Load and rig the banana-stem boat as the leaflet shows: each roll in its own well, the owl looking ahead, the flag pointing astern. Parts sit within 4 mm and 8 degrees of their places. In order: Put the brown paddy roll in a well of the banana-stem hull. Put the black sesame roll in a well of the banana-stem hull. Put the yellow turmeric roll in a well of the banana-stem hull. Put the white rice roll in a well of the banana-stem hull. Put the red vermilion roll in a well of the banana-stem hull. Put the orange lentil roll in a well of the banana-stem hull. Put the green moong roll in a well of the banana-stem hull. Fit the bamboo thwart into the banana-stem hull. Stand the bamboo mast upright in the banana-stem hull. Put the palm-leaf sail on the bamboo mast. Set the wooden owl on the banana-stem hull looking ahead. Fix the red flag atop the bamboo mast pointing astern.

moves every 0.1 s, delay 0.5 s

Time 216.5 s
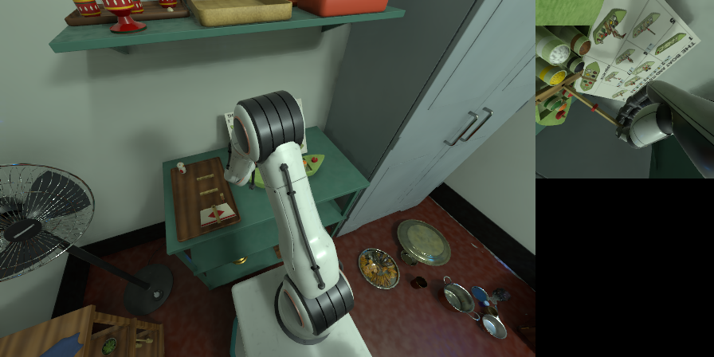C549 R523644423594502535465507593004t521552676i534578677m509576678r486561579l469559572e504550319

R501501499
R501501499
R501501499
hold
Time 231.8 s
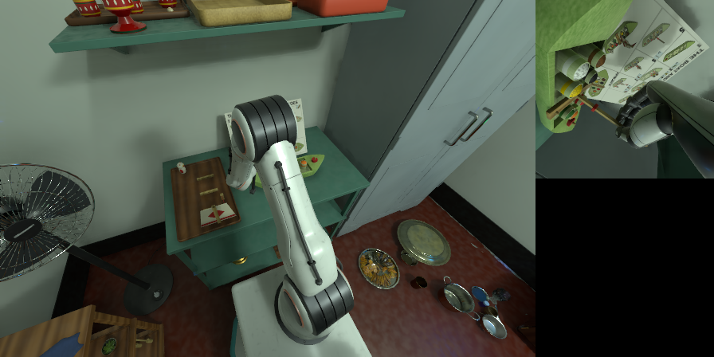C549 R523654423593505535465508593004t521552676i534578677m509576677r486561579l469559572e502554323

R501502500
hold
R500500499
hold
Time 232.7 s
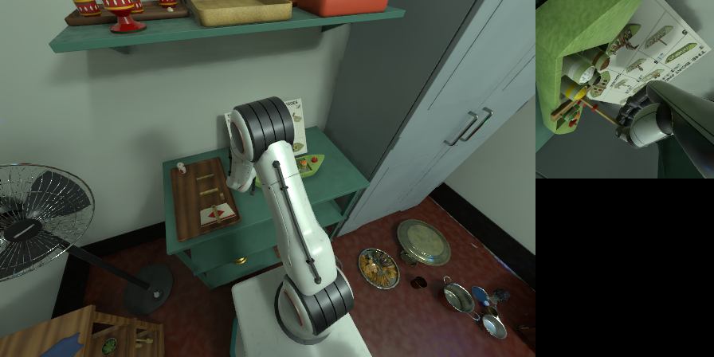C549 R523656423593505535465508593004t521552676i534578677m509576677r486561579l469559572e501556324

R501502499
R501502499
hold
R501502498t502510497
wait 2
Rt504510497i499496499
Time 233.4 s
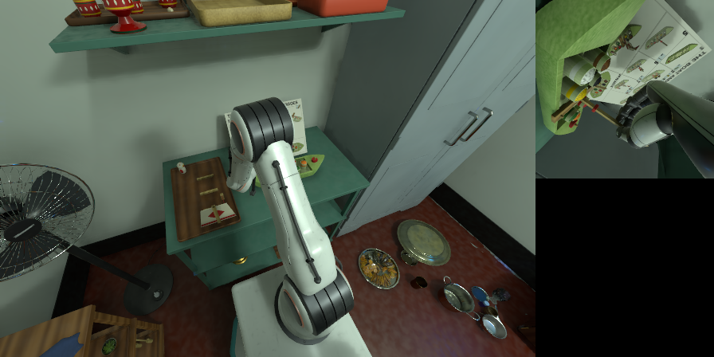C549 R523657423593504535465507593004t520552676i534578677m509576677r486561579l469559572e501556325

R501501499
hold
Rt503507498i499497499m500497499
Rt501503500i500499500m500499500
Rt500499500i500501500m500501500
Rt500499500i500502500m500501500
Rt500498500i500502500m500502500
Rt500498500i500503500m500503500
Rt500495500i500506500m500507500r500499502l500499502
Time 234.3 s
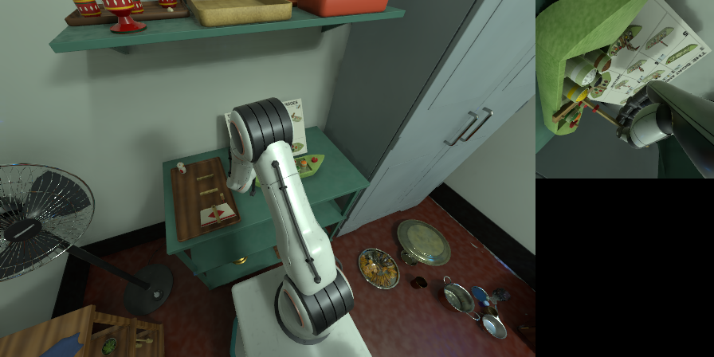C549 R523657423593504535465507593005t519551677i533578678m509576678r486561579l469559572e500557325

Rt501490500i500511500m500513500r501496504
Rt502489500i500512500m500514500r500498509l501497507
Rt502493500m500510500r500499506l501498505
Ri500504500r500500504l501497505
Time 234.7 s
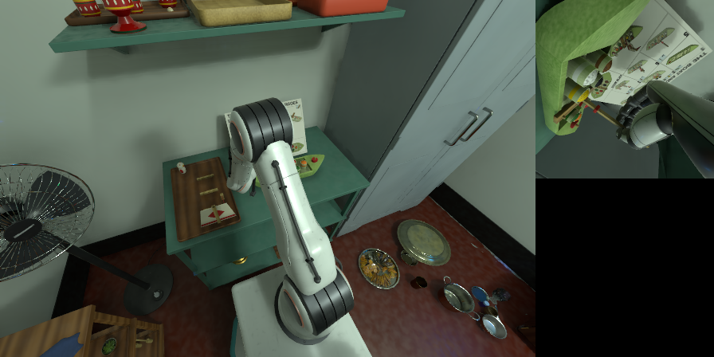C549 R523657423593505535465508593010t519549677i533581678m509579678r486561579l469559572e500557325

Rr500500503l501498504
hold
Rr500500503l501500502
Rr500500503l500501502
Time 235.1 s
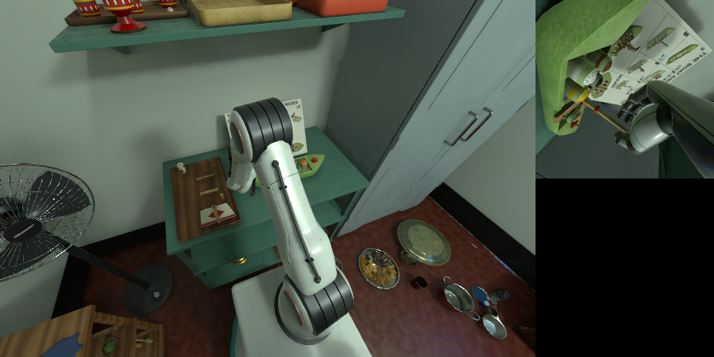C549 R523657423593505535465508593033t521539677i533592678m509593678r486557586l469556577e500557325

Rr500500503
R499499499l500501502
R494497497
R487495494
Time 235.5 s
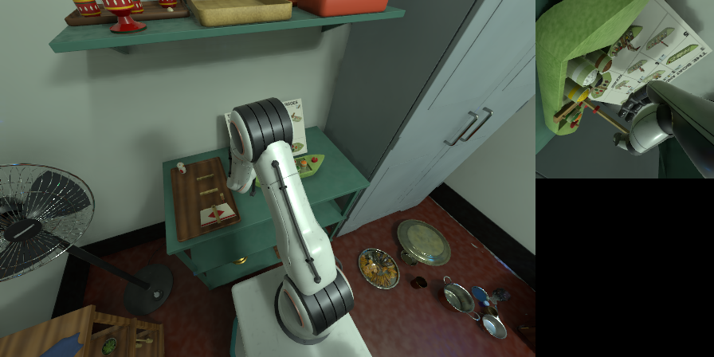C549 R523657423593505535465508593036t521537677i533595678m509595678r486558590l470554582e500557325

R479492489
R475490487
R483493491
hold
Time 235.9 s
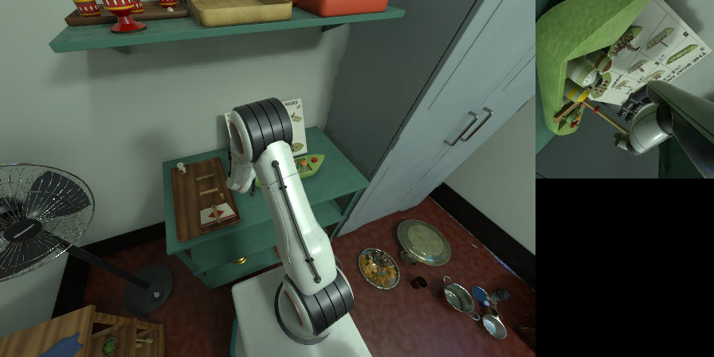C549 R522657422593505535465508593036t521537677i533595678m509595678r486557593l470555584e500557325

hold
R502499499
hold
hold
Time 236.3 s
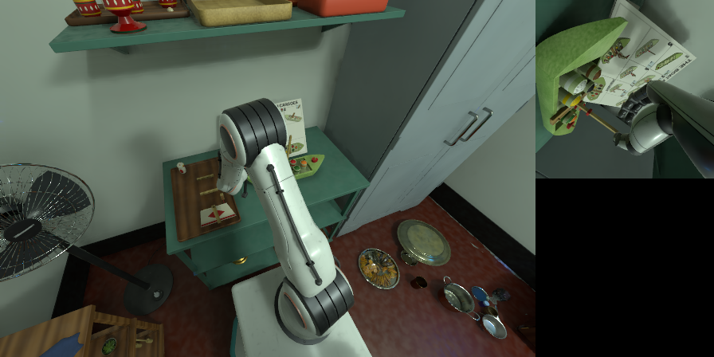C549 R513654418593505536464508593036t521537677i533595678m509595678r486558593l470555585e497555321

R495496493499500504500
R488491486498500509500
R482487481496500512500
R480486479495501514500
R480485478495501515500
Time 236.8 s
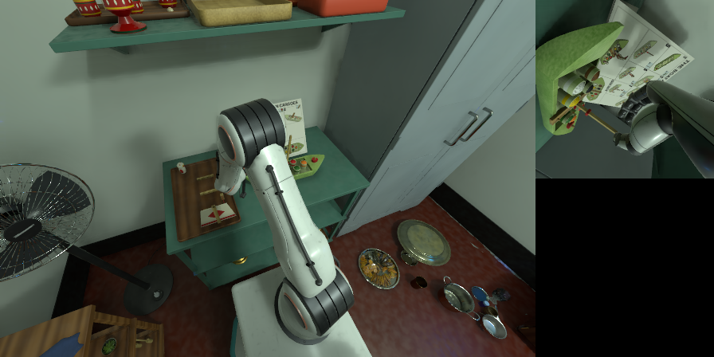C549 R513654418593505535465508593036t521537677i533595678m509595678r486558593l470555585e496555321

R479484477494501516500
R479484476494501516500
R479484476494501515500
R479485476494501516500
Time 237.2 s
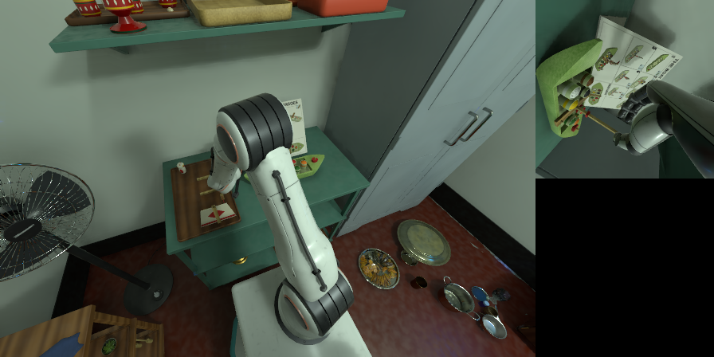C549 R506650411592521535463507593036t521537677i533595678m509595678r486558593l470556585e499547310

R479486476494501516500
R479487476494501516500
R479488476494501516500
R479490476494501516500
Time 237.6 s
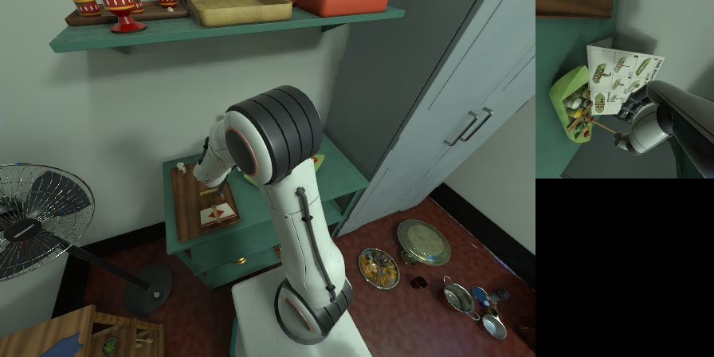C549 R497645402586541532463506593036t521537677i533595678m509595678r486558593l470556585e505540300

R480494476494501516500
R480497476494501515500
R480500476494501515500
R480503476494501516500
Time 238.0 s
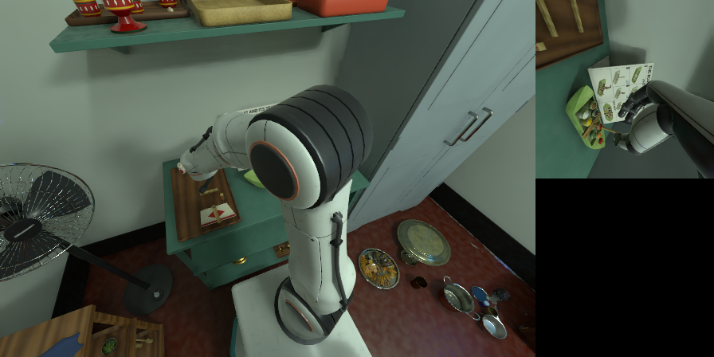C549 R485640390572564527462505592036t521537677i533595678m509595678r486558593l470556585e515534285

R481505476493501516500
R480507476493501516500
R480507477494501516500
R481508477494501516500
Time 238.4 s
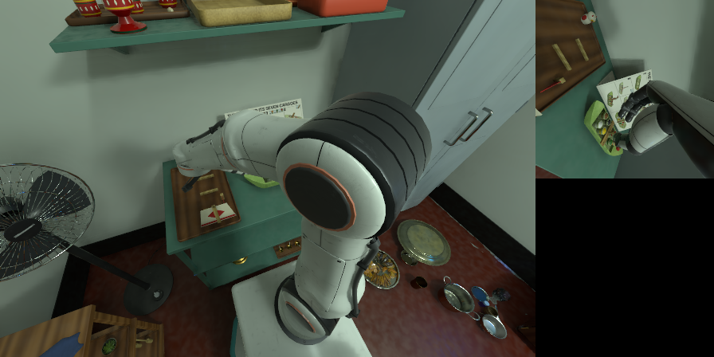C549 R477639381559578522461503592036t521537677i533595678m509595678r486558593l470556585e521533279

R482509477494501516500
R482510478494500516500
R483510480494500515500
R484511481494501514500
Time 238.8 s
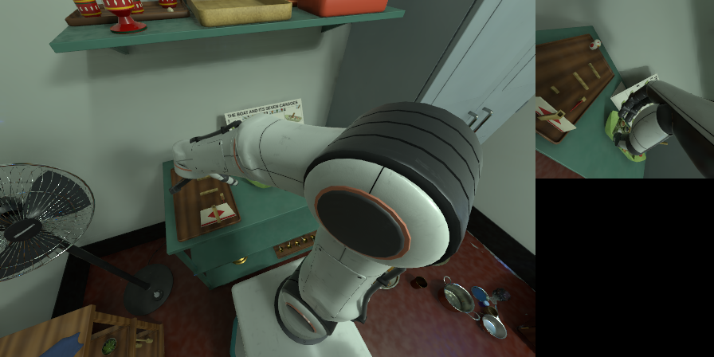C549 R465643369537592513461502592036t521537677i533595678m509595678r486558593l470556585e528532272

R485515481495501512500
R488518485496500510500
R492520490497500507500
R497514495498500504500
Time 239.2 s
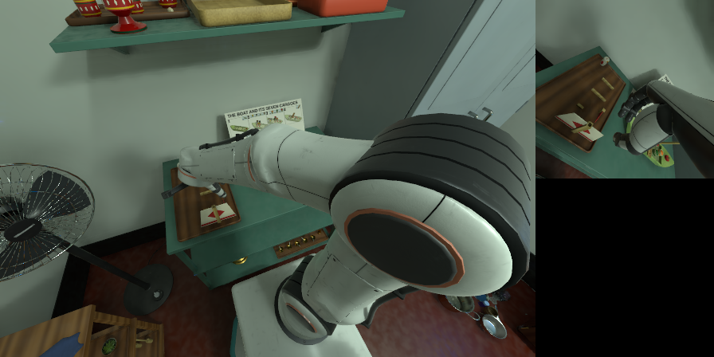C549 R457646360518598507461501592036t521537677i533595678m509595678r486558593l470556585e531532270

hold
R501500500500500501500
hold
hold
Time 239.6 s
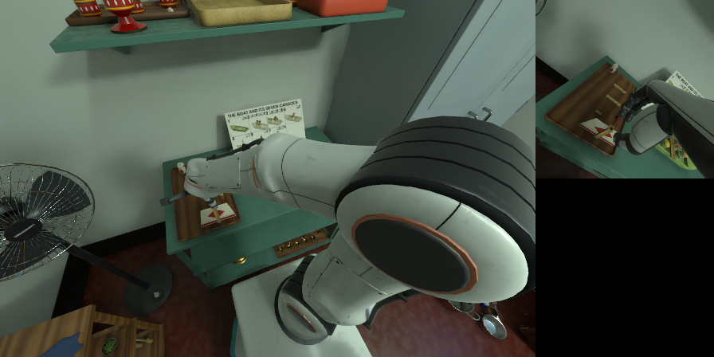C549 R451653353502600500462501592036t521537677i533595678m509595678r486558593l470556585e532532269

hold
hold
R501502500
R500505501
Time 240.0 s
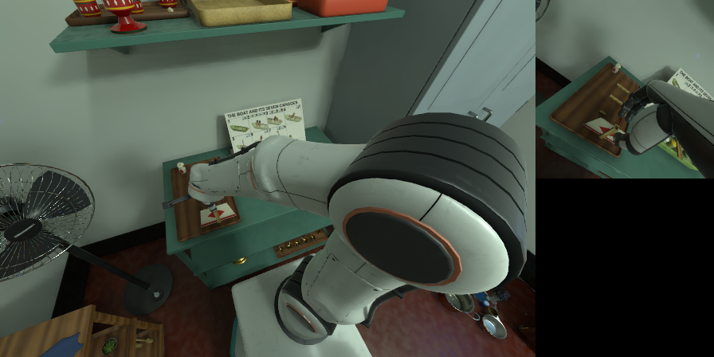C549 R450656352500600499462501592036t521537677i533595678m509595678r486558593l470556585e531532270

R500508501500501500500
R500509501
R500509501
R500509501
R501509501
R502509500
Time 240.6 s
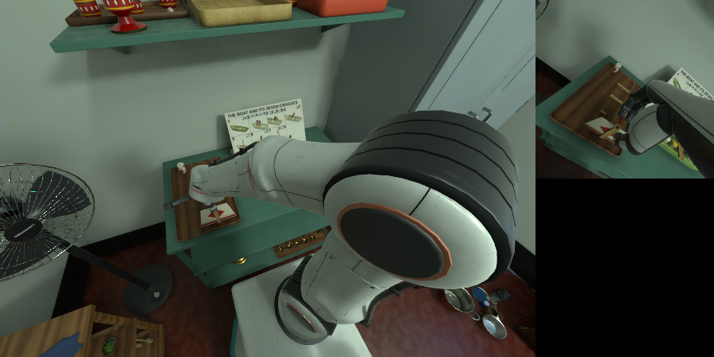C549 R450658353500600499462501593036t521537677i533595678m509595678r486558593l470556585e529532271

R502507500
R501506500
R501505500
R501503500
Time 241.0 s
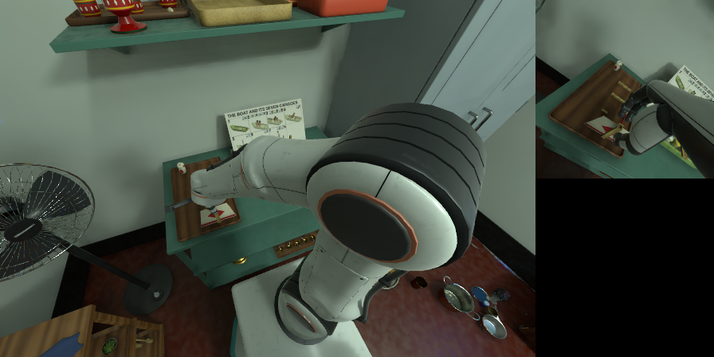C549 R449662353500600499463501593036t521537677i533595678m509595678r486558593l470556585e526532274

R501501500
hold
hold
R500499499t500505500i500496500m500495500
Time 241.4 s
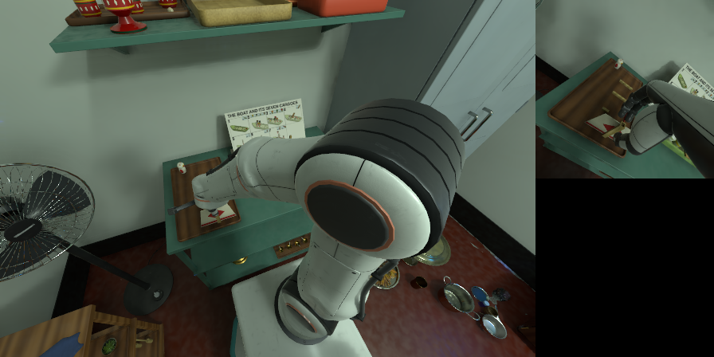C549 R450665353500600499463501593036t521537677i533595678m509595678r486558593l470556585e524532275

hold
R500499500t500505500i500496500m500495500
Rt500504500i500496500m500495500
Rt500504500i500496500m500495500
Rt500504500i500496500m500495500
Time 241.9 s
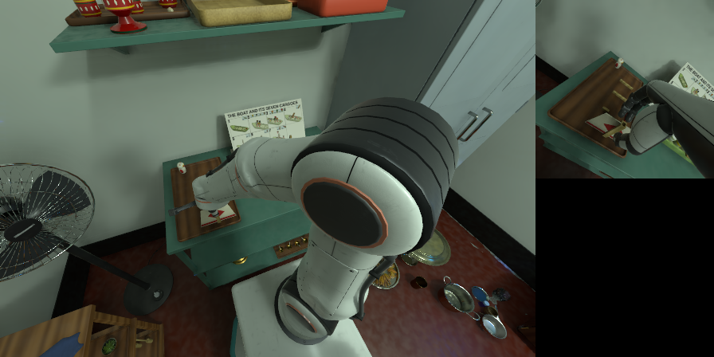C549 R450666353500600499463501593036t521537677i533595678m509595678r486558593l470556585e524532276

Rt500505500i500496500m500495500
Rt500505500i500496500m500495500
Rt500505500i500496500m500495500
Rt499500500i500495500m500499500
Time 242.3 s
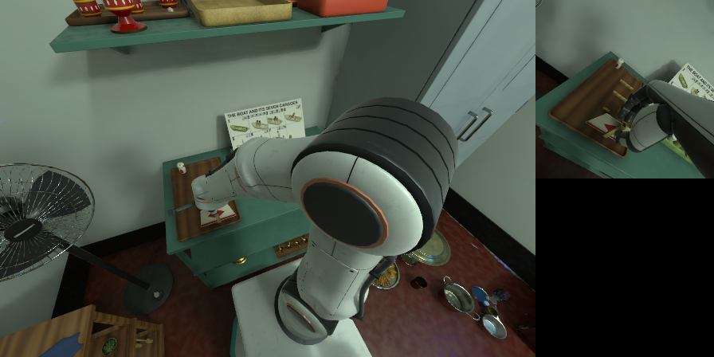C549 R449666353500600499463501593025t521543677i533590678m509589678r486558593l470556585e524532276

Ri500495500m500500499
Ri500495500
Rt500504499i500500499m500498500
Rt501508498i500500499m500496499r500500498l500500498
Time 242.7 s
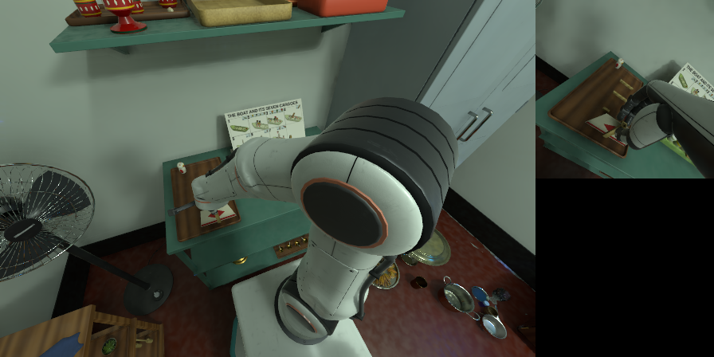C549 R449666353500600499463501593013t522549677i533584678m509582678r486558593l470556585e524532276

Rr500500496l501500496
Rt501505499m500497499r500500496
Rt500505499i499498500r500500496l500501496
Rt500506499r500500496l500501497
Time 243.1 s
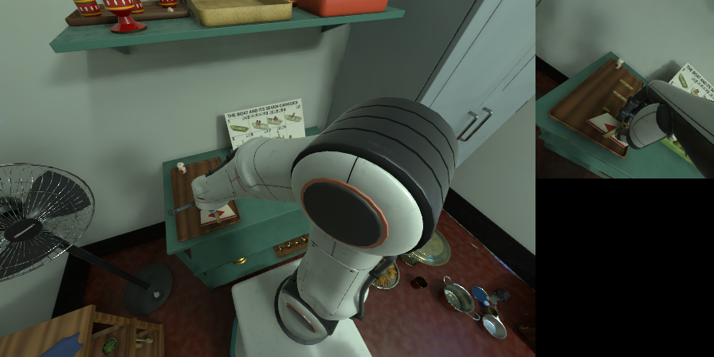C549 R449666353500600499463501593011t521548677i534579678m509582678r486558593l470556585e524532276

R501499500t500506498i499497499m500496498r500501496l500501497
R501494500r500501496l500501497
R501487500t500506498r499501496l500501497
R501480500t500507498l500501497
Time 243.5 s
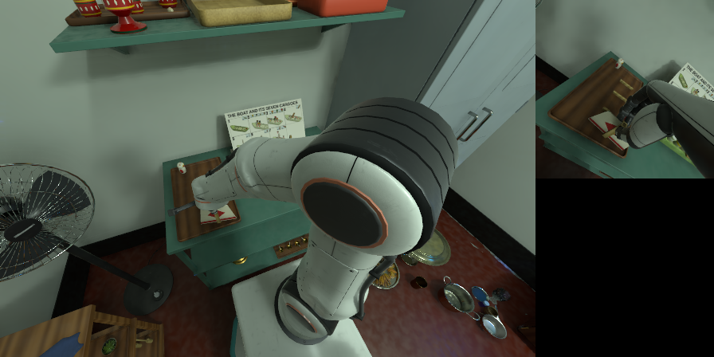C549 R449666353500600499463501593009t522550677i534580678m509581678r486557590l471556581e524532276

R502475501500501500500r499501497l500501498
R506472504500503500500r500502498l500501498
R511471508500505500500t500508498m499496498r500502498
R515472512499508500500t500509498i500497499r500502498l500501499
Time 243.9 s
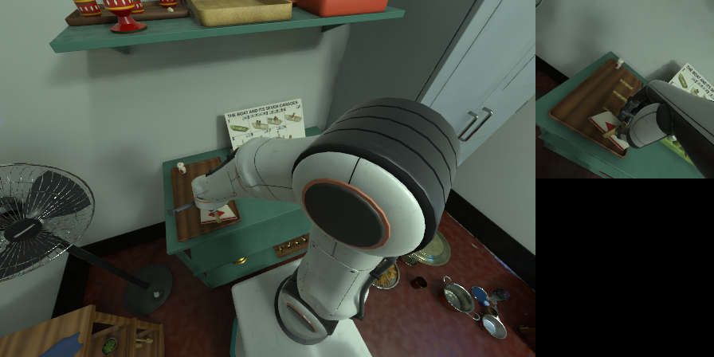C549 R449665353500600499463501593009t522550677i533580678m509581678r486558585l470557577e525532275

R517473515499511500500
R519473518500512499500m500495498
R521473519500512499500
R521473519500512499500
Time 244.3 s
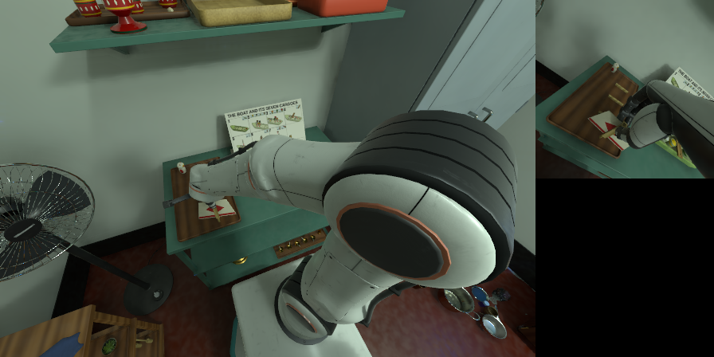C549 R450655354500600500465500594009t522551677i533580678m509581678r486559581l469559574e531532270

R521474519500512499500
R521473519500513499500
R521474519500513499500
R521473519501513499500
